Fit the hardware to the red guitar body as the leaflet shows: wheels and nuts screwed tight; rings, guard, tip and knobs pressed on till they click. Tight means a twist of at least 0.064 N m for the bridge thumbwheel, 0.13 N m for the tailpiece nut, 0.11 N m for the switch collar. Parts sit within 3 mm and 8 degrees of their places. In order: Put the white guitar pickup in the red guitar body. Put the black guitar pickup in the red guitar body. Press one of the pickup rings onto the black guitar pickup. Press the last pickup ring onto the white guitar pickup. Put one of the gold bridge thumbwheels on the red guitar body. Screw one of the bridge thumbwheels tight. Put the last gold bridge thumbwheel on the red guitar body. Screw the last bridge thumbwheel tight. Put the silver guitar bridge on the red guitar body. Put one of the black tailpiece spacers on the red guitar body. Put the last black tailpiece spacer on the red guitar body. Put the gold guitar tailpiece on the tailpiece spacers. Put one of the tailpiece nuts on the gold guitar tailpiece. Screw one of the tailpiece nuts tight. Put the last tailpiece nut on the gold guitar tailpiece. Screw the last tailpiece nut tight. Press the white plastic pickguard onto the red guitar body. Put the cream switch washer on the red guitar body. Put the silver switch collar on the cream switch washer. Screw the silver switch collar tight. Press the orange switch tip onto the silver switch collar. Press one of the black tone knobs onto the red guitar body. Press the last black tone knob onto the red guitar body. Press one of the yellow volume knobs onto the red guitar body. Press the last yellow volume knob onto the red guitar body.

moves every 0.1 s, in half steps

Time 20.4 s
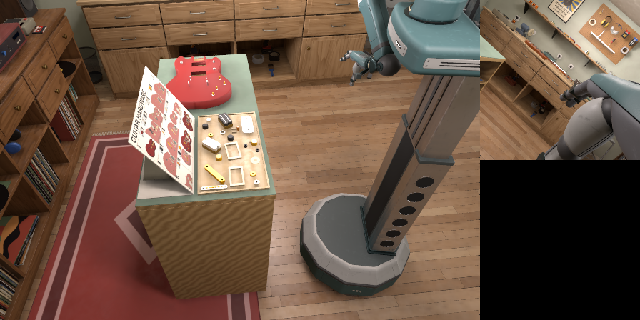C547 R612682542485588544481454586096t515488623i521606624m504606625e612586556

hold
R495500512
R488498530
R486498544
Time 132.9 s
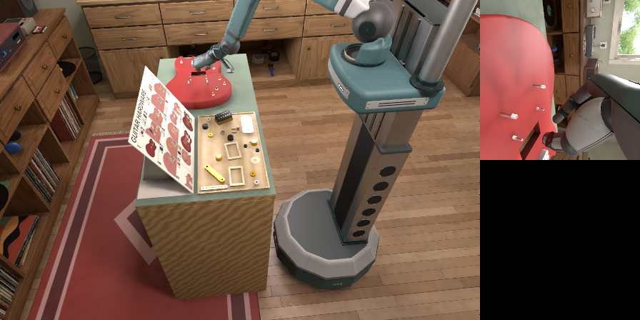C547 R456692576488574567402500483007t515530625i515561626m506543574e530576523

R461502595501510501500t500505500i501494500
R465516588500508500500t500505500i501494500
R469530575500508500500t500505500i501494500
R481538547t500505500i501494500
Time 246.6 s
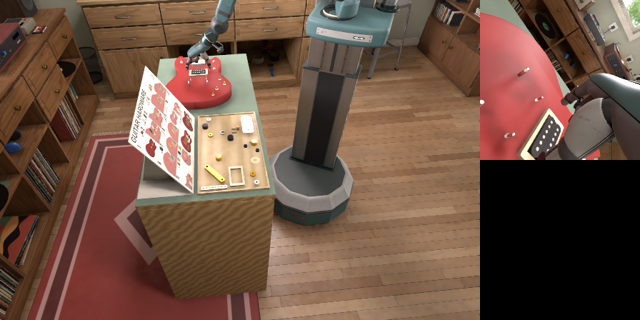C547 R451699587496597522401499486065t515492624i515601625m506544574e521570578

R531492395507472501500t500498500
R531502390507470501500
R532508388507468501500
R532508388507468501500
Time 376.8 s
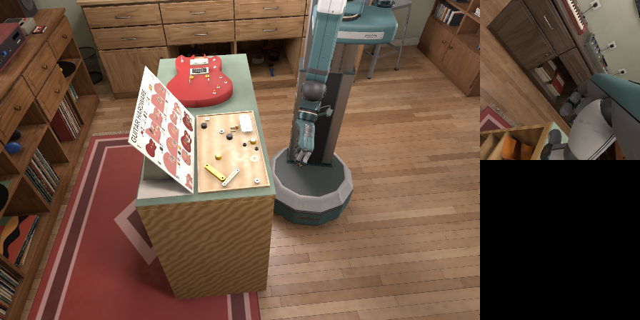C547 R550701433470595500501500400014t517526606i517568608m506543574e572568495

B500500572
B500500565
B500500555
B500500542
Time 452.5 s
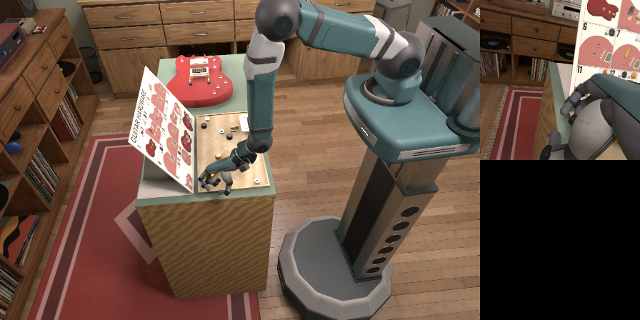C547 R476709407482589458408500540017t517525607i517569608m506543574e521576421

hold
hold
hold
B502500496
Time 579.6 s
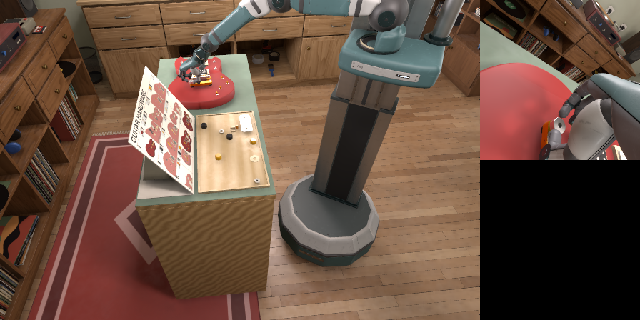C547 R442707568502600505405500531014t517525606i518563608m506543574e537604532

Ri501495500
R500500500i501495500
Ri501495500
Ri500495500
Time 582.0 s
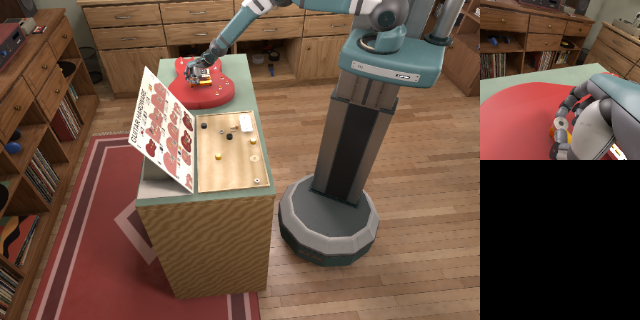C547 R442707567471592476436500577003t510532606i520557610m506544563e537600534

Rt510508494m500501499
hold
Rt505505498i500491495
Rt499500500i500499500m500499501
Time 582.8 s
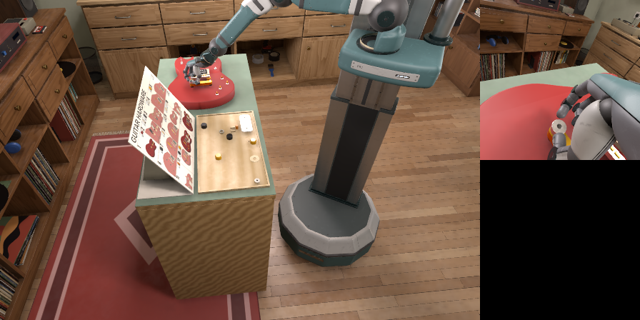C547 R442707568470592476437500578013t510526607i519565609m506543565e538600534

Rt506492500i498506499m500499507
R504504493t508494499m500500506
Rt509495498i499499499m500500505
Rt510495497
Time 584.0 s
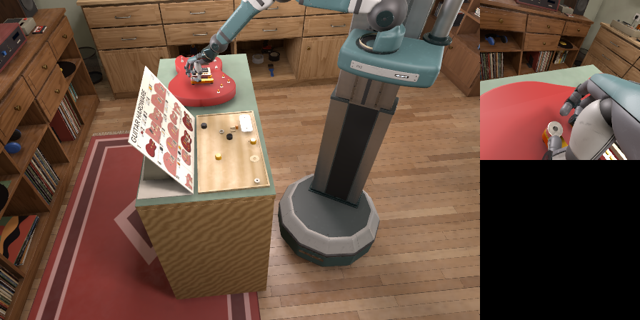C547 R443704570472593477436500577020t514521607i517568608m506543574e538596535

R491478478t513502495
Rt513502495
hold
Rt513502494
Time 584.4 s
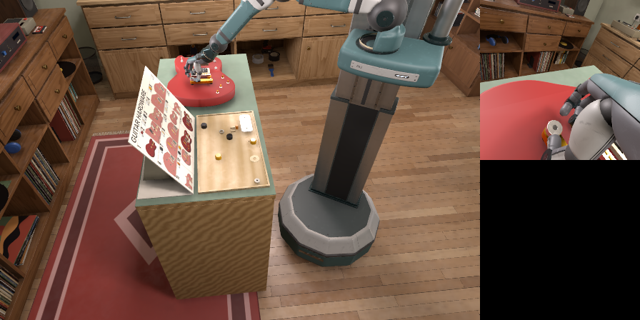C547 R443703569472593477436500577019t515522607i517568608m506543574e538596534

Rt513503494
hold
R491484486t513502494
R491488486
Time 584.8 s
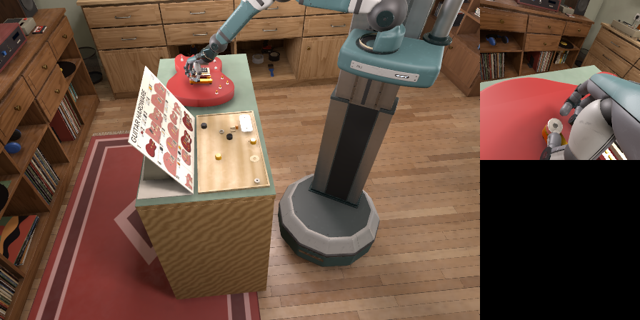C547 R443704569472593476436500577017t516523607i517568608m506543574e538596534

R492490485
R494492486
R494494486
R495498485
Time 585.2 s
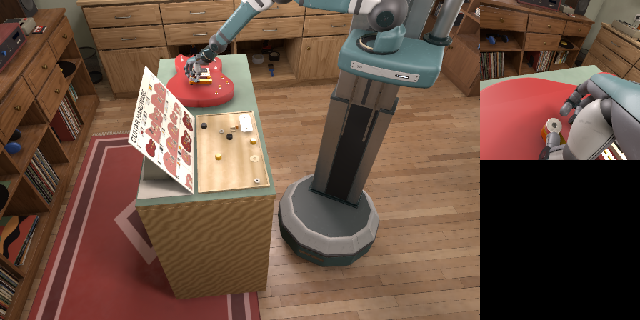C547 R443705570473593477436500577018t518523607i517568608m506543574e538597535

R495500482t511502493
R493500478
R491500475
R489502471t511502493
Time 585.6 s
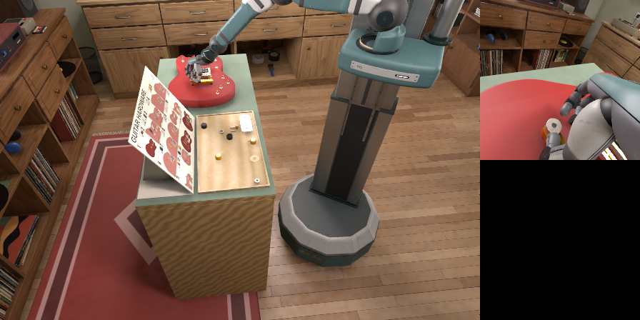C547 R444706571474594477436501577018t517523607i517568608m506543574e538599535

R489502471
R487502469
R486498468t511502492
hold
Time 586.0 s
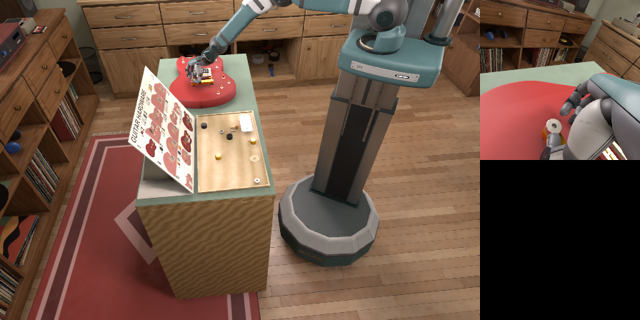C547 R444707572474594477436501577018t516523607i517568608m506543574e538600536

Rt510502492
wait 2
R487498469t510502491
R489498474496502507500t509502491
R489498476
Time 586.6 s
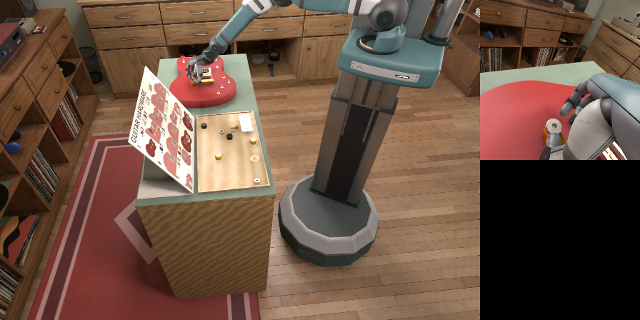C547 R444708573475594477436502577017t517523607i517568608m506543574e539601536

R489498476496502507500t509501492
R491498478497502506500
R492498479t508501492
R492498479499502507500
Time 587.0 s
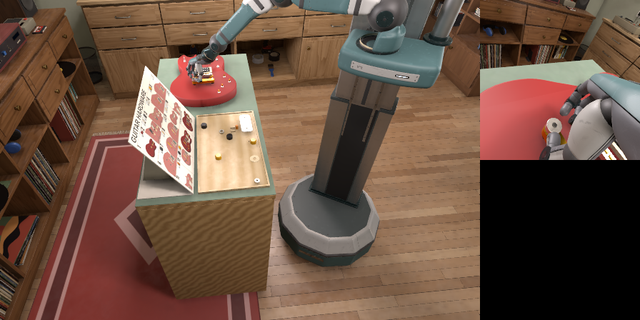C547 R445708575477595478436502576017t517523607i517568608m506543574e539601537

R492498479497502506500
R491498475
hold
R487498469498502509500t507501493
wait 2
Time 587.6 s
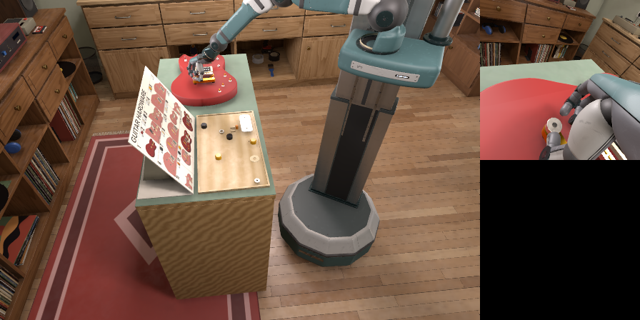C547 R446708576478595478435503576017t517523607i517568608m506543574e539601538

Rt507492498i499510500
Rt506490499
Rt506489499
Rt506489500
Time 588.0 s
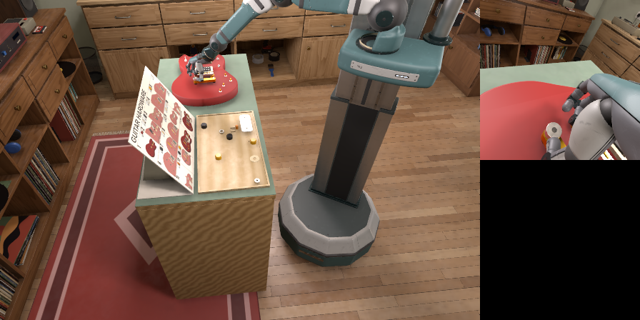C547 R445707576477595478436502576027t515518607i516576608m506543574e539601538

R493500466t507490500
Rt508489500
Rt509489500
Rt510488500
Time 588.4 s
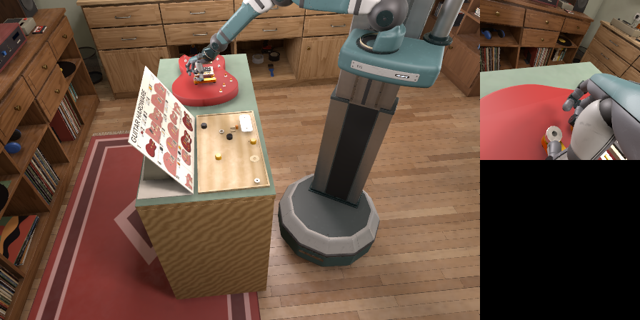C547 R445707576475594478436501577030t511516608i516578608m506543574e539601537

hold
Rt500502499
Rt496509498
R501502499t495509498
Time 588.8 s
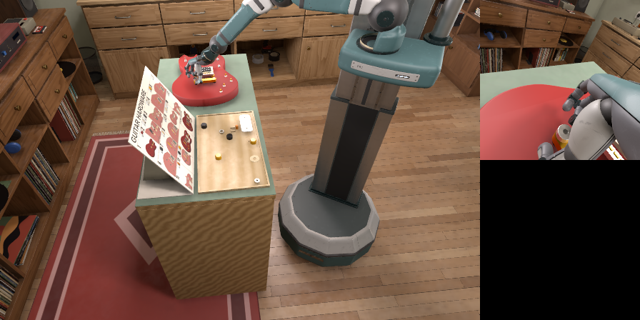C547 R444707572474594477436501577035t519510608i516578608m506543574e538601536

hold
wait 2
Rt500501500
R501500499
R500500497
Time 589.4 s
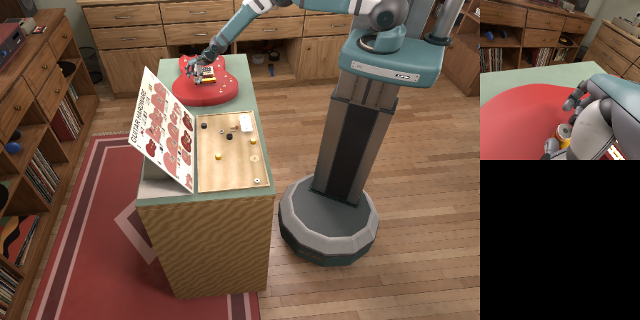C547 R444707572474594477436501577029t516516607i516578608m506543574e539601536

hold
R500500497
hold
hold
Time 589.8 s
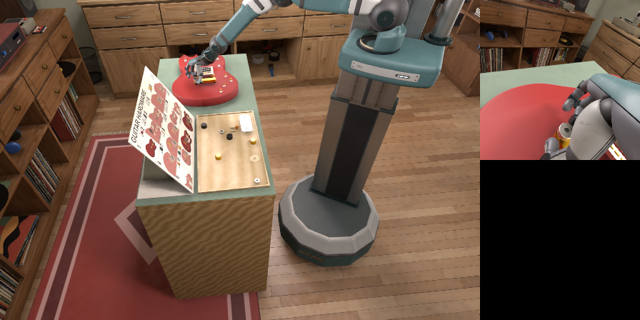C547 R444707572474594477436501577029t516516607i516578608m506543574e538601536

R508496500514480488500t501506499i501494500
R516494501526460478500i501489500
R516494501534448475500i500495500
R510496501534446477500i500495500
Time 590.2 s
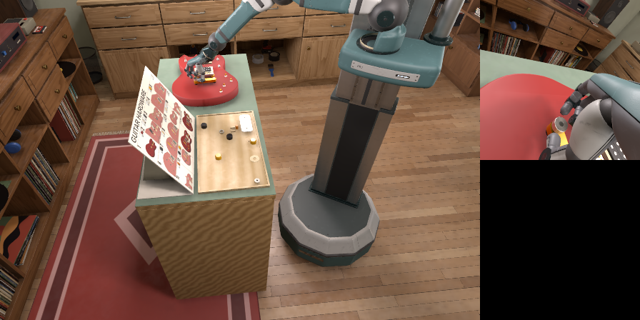C547 R447707573493599490417499556020t517522606i517570608m506543574e539599536

R503498500535446480500t500501500
R499500499535446483500t500501500
R499502499535450486500t499499500i500498500
R500500500532456492500t500502500i501495499m500500498
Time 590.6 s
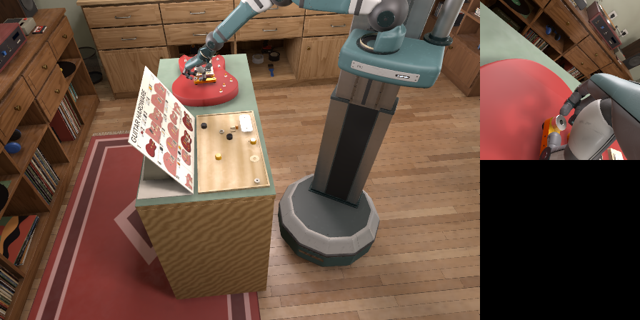C547 R448707573503599512404500526018t517523606i517567608m506543574e538600535

R501500501521472495500t500501500i500499500m500501500
Rt501505499i501496498m500500498
Rt501503500i500502500m500500501
hold
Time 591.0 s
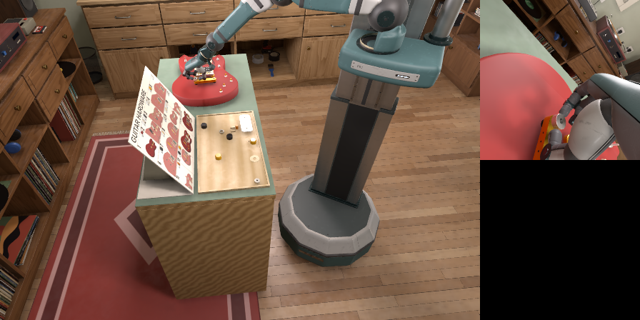C547 R448707574503598521401500514013t517527606i518565607m506543573e538599534

Rt500504500i500497501
R499498499t500504500i500496501
R497498500t500504500i500496500
R499500501t500503500i500495500
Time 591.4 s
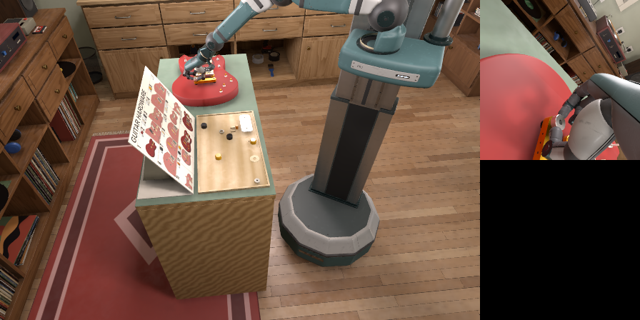C547 R448707574503598521401500514008t517530606i518562608m506543574e538599534

Rt500498500i501495500
R500500500t500499500i500499500
Rt500504498i501496497m500500499
Rt501510496i502492495m500500497
R501500501t501508497i501494496
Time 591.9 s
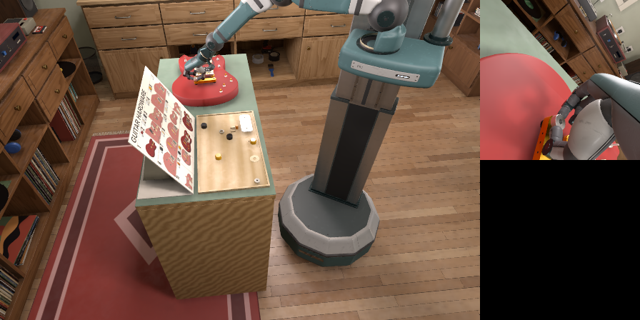C547 R448707574503598521401500514006t518531606i519560607m506543572e538599534

Rt501507497i501493497m500500497
R499500499t500506498i501494498m500500497
Rt500505498m500500497
Rt500507497i501492496m500500497
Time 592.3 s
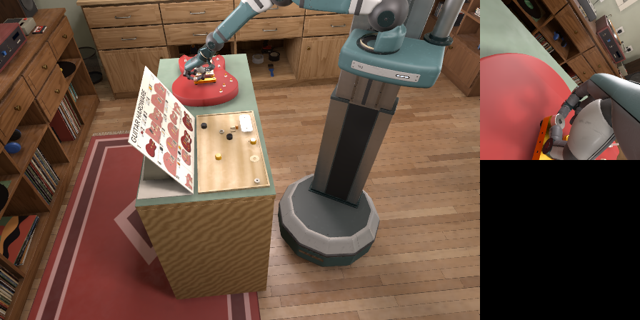C547 R448707574503598521401500514006t518531606i519560608m506543568e538599534

Rt500509496i501490495m500500497
R494500497t501510495i502489494m500500497
R489500498500498500500t501512494i503488493m500500497
R484500496t501513493i503487492m500500497
R483502495501498501500i502487493m500501498
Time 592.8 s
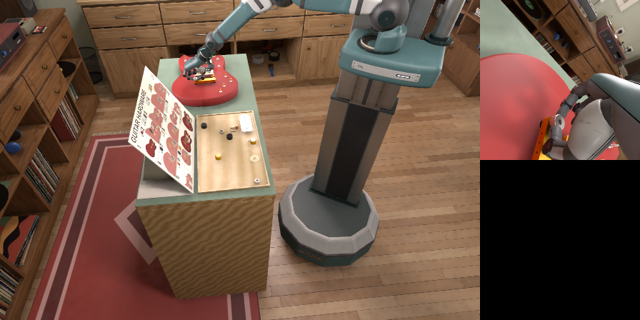C547 R447707574503598521401500514006t518531607i520560608m506544564e538601534

R481502494501498501500
R480500492m500501499
R480496498501496499500
R480494501i498493496
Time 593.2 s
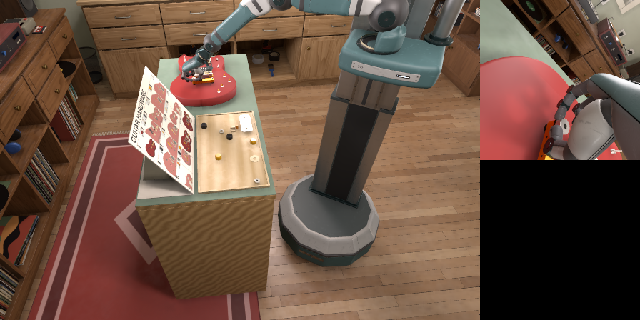C547 R445708572503598522401500512002t518532606i522555606m506545563e537603533

R480494501501498501500
R482494502
R489494503t499512496i502491495
Ri502491495
